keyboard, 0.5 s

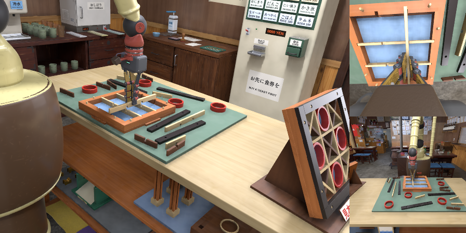R -127 431 1054, -1 100 1, 76 1 -65, 7. Base. Camera 507, 4 42 91, 100 -8 0

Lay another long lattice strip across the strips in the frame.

> d1 f4 s1 x7
